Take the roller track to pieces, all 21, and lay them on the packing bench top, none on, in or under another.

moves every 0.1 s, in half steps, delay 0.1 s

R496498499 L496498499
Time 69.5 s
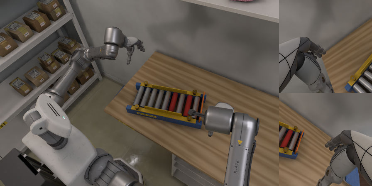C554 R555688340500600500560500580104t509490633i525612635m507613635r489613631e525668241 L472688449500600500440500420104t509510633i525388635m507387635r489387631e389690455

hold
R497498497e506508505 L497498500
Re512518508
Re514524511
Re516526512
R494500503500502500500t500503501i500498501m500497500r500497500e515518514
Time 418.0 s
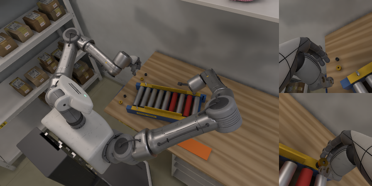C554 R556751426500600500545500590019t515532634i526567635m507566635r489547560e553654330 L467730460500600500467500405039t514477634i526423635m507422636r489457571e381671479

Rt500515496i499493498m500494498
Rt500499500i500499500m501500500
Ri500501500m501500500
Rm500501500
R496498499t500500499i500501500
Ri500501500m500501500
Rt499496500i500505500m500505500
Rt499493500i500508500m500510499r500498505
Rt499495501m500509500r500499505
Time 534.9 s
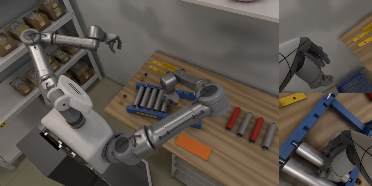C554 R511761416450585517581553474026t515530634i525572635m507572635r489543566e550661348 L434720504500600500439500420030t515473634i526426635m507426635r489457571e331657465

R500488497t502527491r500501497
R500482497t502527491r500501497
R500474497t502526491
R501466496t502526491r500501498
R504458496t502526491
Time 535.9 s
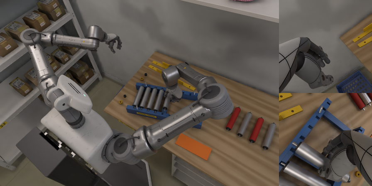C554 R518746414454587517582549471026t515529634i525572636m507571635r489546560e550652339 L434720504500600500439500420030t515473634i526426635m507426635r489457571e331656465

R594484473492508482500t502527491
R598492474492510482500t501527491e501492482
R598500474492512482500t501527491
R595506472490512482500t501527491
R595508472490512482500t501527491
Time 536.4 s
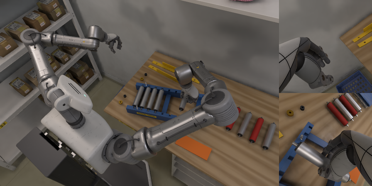C554 R542744408467593514585536462026t515529634i525572636m507571635r489547560e550650334 L434720504500600500439500420030t515473634i526426635m507426635r489457571e331656465

R598508472491512480500t501527491
R600508473491512480500t501527491
R600508473490512482500t501527491e500508511
R600508473491512480500t501527491
R597506473491510480500t501527491
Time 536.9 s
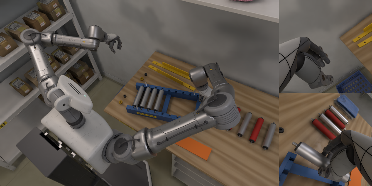C554 R568747401483598508584519450026t515529634i525571636m507571635r489547560e552653332 L434720504500600500439500420030t515473634i526426635m507426635r489457571e331657465

R593510475491510480500t501527491
R587516478491510483500t501527491
R567532484494508486500t501527491
R541550489495506490500t501527491
R518562492498502493500t501527491
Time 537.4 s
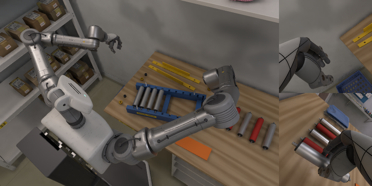C554 R592751395497600501581503441026t515529634i525571635m507571635r489547560e553658335 L434719504500600500439500420030t515473634i526426635m507426635r489457571e331657465

R507566496t501527491
R500558497t501527491
R499542499t500527491e501526525
R500528500t500527491
R501516499t500527491
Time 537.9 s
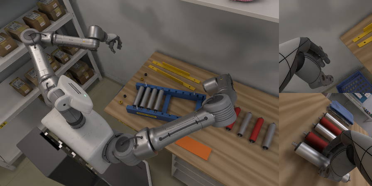C554 R595767394500600500581500441026t515529634i525571635m507571635r489547560e554666341 L434719504500600500439500420030t515473634i526426635m507426635r489457571e331657465

R500510497t500527491
R499504499t500527491
Rt500527491
Rt500527491
R499500499t500527491
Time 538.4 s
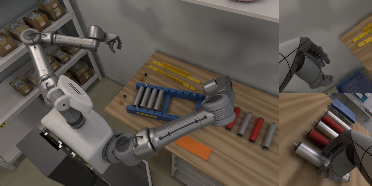C554 R595770394500600500581500441026t515529634i525571635m507571635r489547560e554668342 L434720504500600500439500420030t515473634i526426635m507426635r489457571e331656465

Rt500527491
Rt500527491
Rt500514496i500493498m500493497
Rt500499500i500499500m500499500
Ri500501500m500501500
hold
Rt500501500i500501500m500501500
Rt500500499i500501500m500501500
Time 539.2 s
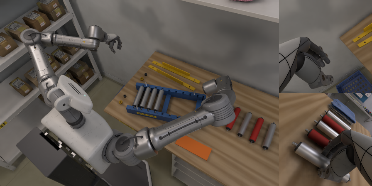C554 R595770394500600500581500441030t515527634i525573636m507573635r489547560e554668342 L434720504500600500439500420030t515473634i526426635m507426635r489457571e331657465

Rt499496500i500505500m500505500
Rt499494500i500506500m500506500r500498505
Rt499496500r500497507
Rr500497507
Rm500502500r500499505
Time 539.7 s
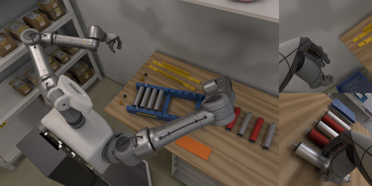C554 R595770394500600500581500441041t514522634i525579636m507578635r489544566e554668342 L434719504500600500439500420030t515473634i526426635m507426635r489457571e331656465

Rm500502500r500500504
hold
hold
hold
R500496497
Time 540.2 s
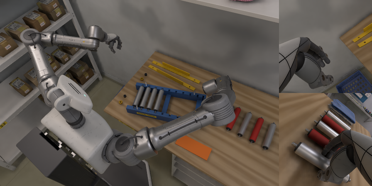C554 R595770394500600500581500441041t514522634i525579636m507579635r489544571e554668342 L434720504500600500439500420030t515473634i526426635m507426635r489457571e331656465

R500490497m500502501
R500478497
R500466497m500499500
R501450496
R503436497
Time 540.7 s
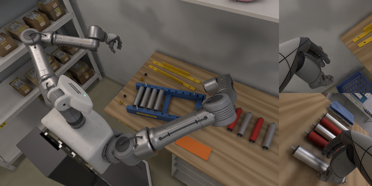C554 R595765394500600500581500441042t514522634i525579636m507580636r489544571e554666340 L434720504500600500439500421030t515473634i526426635m507426635r489457571e331656465

R497420500
R487416502500500503500
R463432507502498507500
R441456513505494510500
R423478518506490514500e493480493
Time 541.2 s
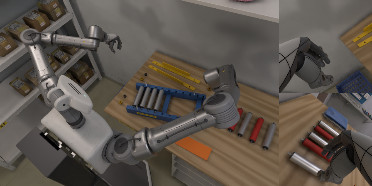C554 R590747395497600502581503442041t514522634i525579636m507579636r489544571e552656334 L434719504500600500439500420030t515473634i526426635m507426635r489457571e331656465

R409490521509490517500
R403494521508490518500
R400492521508490518500
R399494523509490520500
R399496523509488520500e496496510
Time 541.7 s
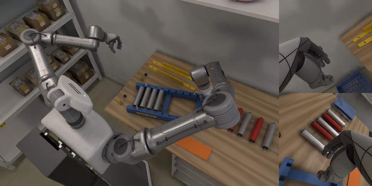C554 R566744401483598508585519450041t514522634i525579636m507579636r489544571e551651332 L434719504500600500439500420030t515473634i526426635m507426635r489457571e331657465

R397498524509488520500
R397498524509490520500
R400498524509490520500
R403498524509488520500e495502523
R403500527509488520500
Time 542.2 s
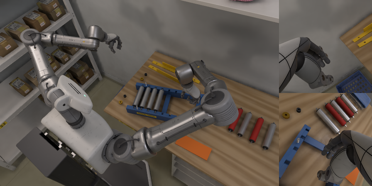C554 R539743408467593513585536461041t514522634i525579636m507579636r489544571e550650334 L434720504500600500439500420030t515473634i526426635m507426635r489457571e331657465

R405500525510490518500
R404500523509490517500
R410504520509490517500
R424514516506492514500
R442528512505496510500e494514538
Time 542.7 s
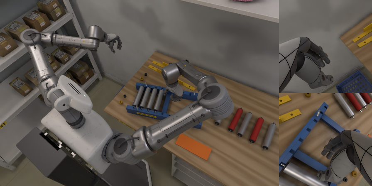C554 R514744415452586517582550473041t514522634i525579636m507579636r489544571e549651341 L434720504500600500439500420030t515473634i526426635m507426635r489457571e331657465

R458536510
R469540507
R480532503
R487520502
R494510500
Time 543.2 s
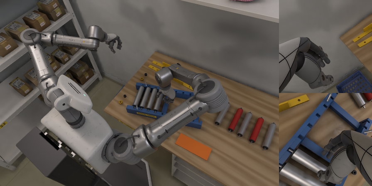C554 R505752418450585517581553474041t514522634i525579636m507579636r489544571e547655350 L434720504500600500439500420030t515473634i526426635m507426635r489457571e331656466

hold
hold
hold
R497502497
R494508500
R490516502
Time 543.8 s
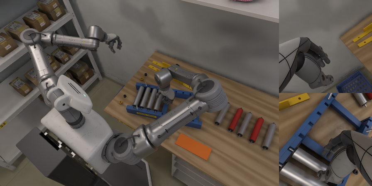C554 R504754418450585517581553474041t514522634i525579636m507579636r489544571e547656352 L434720504500600500439500420030t515473634i526426635m507426635r489457571e331656465

R487522502
R486524503
R487522502
R489516500
R493510499
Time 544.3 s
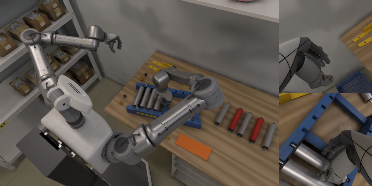C554 R501760420450585517581553474041t514522634i525579636m507579636r489544571e546659356 L434720504500600500439500420030t515473634i526426635m507426635r489457571e331656466

hold
R500502497
hold
hold
Rt500501501i500497500m500498500
Rt501504501i500494500m500495500
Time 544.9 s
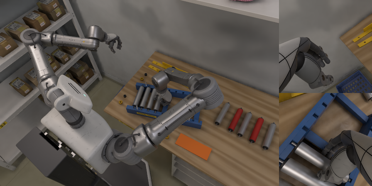C554 R500761420450585517581553474041t514522634i525579636m507579636r489544571e546660357 L434720504500600500439500420030t515473634i526426635m507426635r489457571e331656466

Ri500494500m500495500
Rt501506500i500494500m500495500
Rt501506500i500494500m500495500
Rt500501500i500497500m500495500
Rt500503499i500497499m500499499
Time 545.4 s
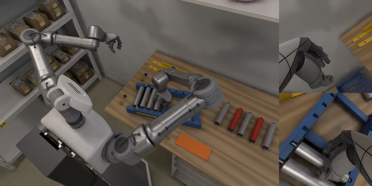C554 R500761420450585517581553474029t515527635i526572636m507572636r489544571e546660357 L434720504500600500439500420030t515473634i526426635m507426635r489457571e331656466

R499498499t501514497i499493498m500495498r500500499
Rt503525493i498488497m499490496r500500497
Rt503530490i498484495m499486495
Rt503529490r500500497
Rt503529490i498483494m500485494r500500497
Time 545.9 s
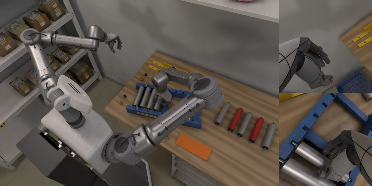C554 R500761420450585517581553474026t515529634i526571636m507571635r489544568e546660357 L434720504500600500439500420030t515473634i526426635m507426635r489457571e331656465

R500494497t503529490r500500497
R501492499t503529490r500501497
R501486499t503529490r500501497
R500480497t503529490r500501497
R498472496t503529490r500501497
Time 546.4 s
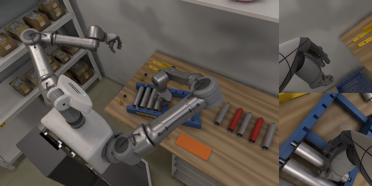C554 R500759420450585517581553474026t515529634i526571636m508571635r489545563e546660357 L434720504500600500439500420030t515473634i526426635m507426635r489457571e331656465

R501466496t503529490
R505456494t503529490r500501499
R511450488499500499500t503529490r500501499e499472477
R525452474497502497500t503529490
R540456458498504496500t503529490
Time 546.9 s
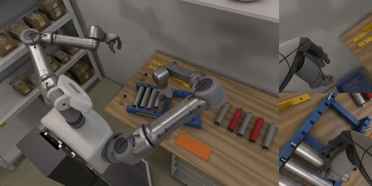C554 R503748417451585517581552473026t515529634i526570636m508571635r489546560e546653350 L434720504500600500439500420030t515473634i526426635m507426635r489457571e331656465

R555462442498504493500t503529490
R566468433497506492500t503529490
R570474429495506490500t503529490i498484495e513484419
R573480426495506490500t503529490
R571488424495506490500t503529490
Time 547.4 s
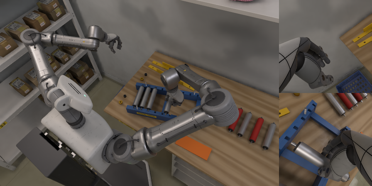C554 R518741402457589517583546468026t515529634i526570636m508571635r489546560e550648333 L434720504500600500439500421030t515473634i526426635m507426635r489457571e331657465

R570492426494506492500t503529490i497484495e508498422
R573496429493504490500t503529490
R576498428493504490500t503529490
R576498428494506489500t503529490
R574498427494506489500t503529490
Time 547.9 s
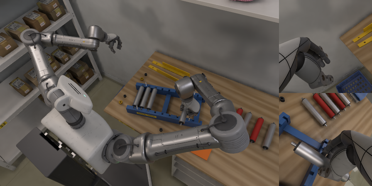C554 R537740383465592515584538463026t515529634i526570636m508571635r489546560e551649310 L434720504500600500439500420030t515473634i526426635m507426635r489457571e331657465

R571500427495506490500t503529490e495510432
R573502426495506490500t503529490
R573502426494506489500t503529490
R573500426494506489500t503529490
R573498429494506489500t503529490
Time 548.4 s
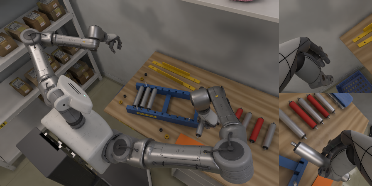C554 R557741364473596512585529457025t515529634i526570636m508571635r489546560e550653290 L434719504500600500439500421030t515473634i526426635m507426635r489457571e331656466

R570496434493506490500t503529490
R545496458496504493500t503529490
Rt503529490
R501498499t504529490
Rt504529490
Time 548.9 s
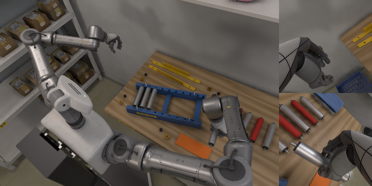C554 R569740353479597510585524453025t515529634i526570636m508571635r489546560e547656278 L434719504500600500439500420030t515473634i526426635m507426635r489457571e331656466

Rt504529490
Rt504529490
R514498483499502499500t504529490
R541498456497504494500t504529490
R560498433497506492500t504529490
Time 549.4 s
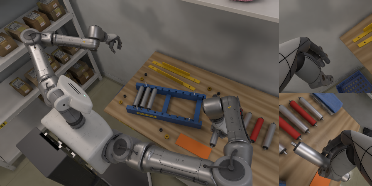C554 R573741349480598509585522452025t515529634i526570636m508571635r489546560e546657275 L434720504500600500439500421030t515473634i526426635m507426635r489457571e331656466

R568496424495506490500t504529490
R570496426495506490500t504529490
R571496427494506489500t504529490
R573496429494506489500t504529490
R573498429494506489500t504529490
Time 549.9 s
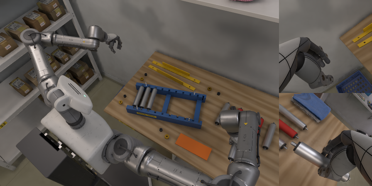C554 R592741329489599506583513446025t515529634i526570636m508571635r489546560e541662264 L434719504500600500439500420030t515473634i526426635m507426635r489457571e331656466

R573500426495506490500t504529490
R571498424495506490500t504529490
R569500427494506489500t504529490
R566502430494506489500t504529490
R562516440495504490500t504529490
